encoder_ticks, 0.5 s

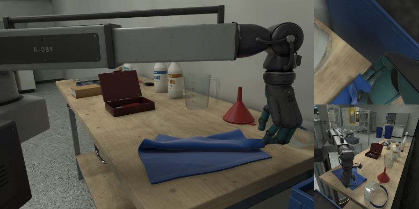R joints 78 90 241 -3 -89 57, 223 -701 67, 40 40 -83, -59 -58 -56, 24, tips 15 28 122, 21 67 123, 4 67 123, -13 68 119, -28 69 108. Torso joints 697. Camera -396 -612 311, 91 30 -27, 30 -95 -4
2935,3071,241,2019,1038,2699,24,15,28,122,21,67,123,4,67,123,-13,68,119,-28,69,108,697

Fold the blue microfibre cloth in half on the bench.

2886,3084,178,1938,1034,2855,24,15,27,122,21,67,123,4,67,123,-13,67,119,-27,69,108,697
